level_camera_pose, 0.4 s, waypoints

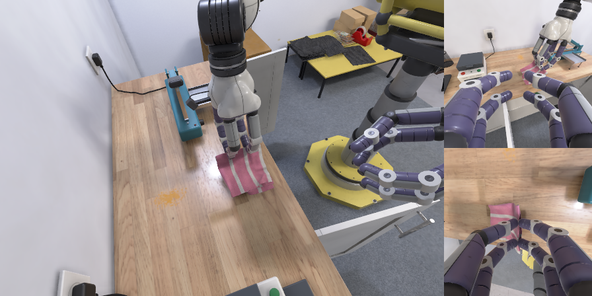R 5 528 401, 6 98 -20, -34 21 92, 0, tips 29 -11 236, 29 14 235, -29 11 235, -29 -13 235. L 267 408 248, -91 42 2, 2 0 100, 28, tips 29 27 234, 29 -27 235, -29 -27 235, -29 27 234. Camera 1469, -7 79 60, 100 8 0
R501632350506598480466521592000t500500500i500500500m500500500r500500500 L567602312409542502502500600028t500500500i500500500m500500500r500500500

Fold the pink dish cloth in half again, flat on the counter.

R498640360505599485466516593000t500532483i500456476m500458476r500543476 Lr500499500
